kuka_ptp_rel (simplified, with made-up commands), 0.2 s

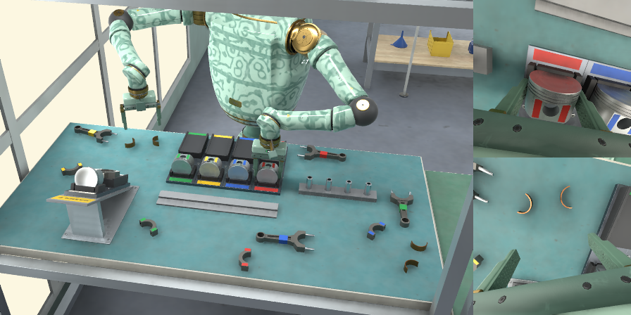R joints 89 43 -102 106 109 -91 38, 439 -198 130, -1 0 -100, -80 60 1, 110. L joints 39 64 -67 129 84 -98 122, 302 271 49, 1 0 -100, 50 -87 1, 71. Torso joints 400. Base. Camera 1541 1127 1152, -64 -51 -57, -63 78 1

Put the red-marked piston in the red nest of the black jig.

L: PTP_REL {A1 -0.04, A2 -0.06, A3 0.02, A4 -0.18, A5 -0.06, A6 0.16, A7 -0.18}
L: GRIP(55.4)
